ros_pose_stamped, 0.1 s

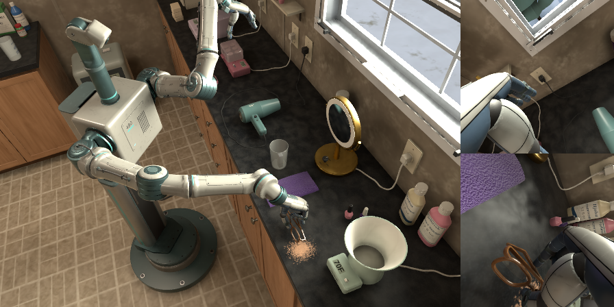R 767 -73 45, 24 -38 -89, 73 67 -9, 17, tips 15 19 122, 15 70 122, 7 31 74, -8 29 68, -17 30 58. L 369 472 406, 0 0 -100, -59 -81 0, 93, tips 15 10 122, 21 -103 119, 4 -105 123, -13 -106 119, -28 -102 98. Camera 915 -683 1135, -34 57 -75, 91 40 -11
right_pose: {position: {x: 0.7672, y: -0.0732, z: 0.0452}, orientation: {x: 0.381, y: 0.895, z: -0.131, w: 0.189}}
right_gripper: {position: 0.0170}
right_thumb: {thumb_x: 0.0151, thumb_y: 0.0186, thumb_z: 0.1218}
right_index: {index_x: 0.0152, index_y: 0.0697, index_z: 0.1225}
right_middle: {middle_x: 0.0068, middle_y: 0.0314, middle_z: 0.0740}
right_ring: {ring_x: -0.0084, ring_y: 0.0285, ring_z: 0.0676}
right_little: {little_x: -0.0168, little_y: 0.0301, little_z: 0.0582}
left_pose: {position: {x: 0.3693, y: 0.4718, z: 0.4062}, orientation: {x: -0.950, y: 0.311, z: 0.000, w: 0.000}}
left_gripper: {position: 0.0931}
left_thumb: {thumb_x: 0.0150, thumb_y: 0.0097, thumb_z: 0.1220}
left_index: {index_x: 0.0213, index_y: -0.1034, index_z: 0.1191}
left_middle: {middle_x: 0.0040, middle_y: -0.1049, middle_z: 0.1229}
left_ring: {ring_x: -0.0125, ring_y: -0.1056, ring_z: 0.1194}
left_little: {little_x: -0.0283, little_y: -0.1015, little_z: 0.0984}

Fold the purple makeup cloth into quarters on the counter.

right_pose: {position: {x: 0.7672, y: -0.0732, z: 0.0572}, orientation: {x: 0.381, y: 0.895, z: -0.132, w: 0.189}}
right_gripper: {position: 0.0014}
right_thumb: {thumb_x: 0.0162, thumb_y: 0.0300, thumb_z: 0.1196}
right_index: {index_x: 0.0165, index_y: 0.0589, index_z: 0.1206}
right_middle: {middle_x: 0.0067, middle_y: 0.0310, middle_z: 0.0724}
right_ring: {ring_x: -0.0084, ring_y: 0.0289, ring_z: 0.0654}
right_little: {little_x: -0.0166, little_y: 0.0309, little_z: 0.0573}
left_pose: {position: {x: 0.3691, y: 0.4718, z: 0.4064}, orientation: {x: -0.950, y: 0.311, z: 0.000, w: 0.001}}
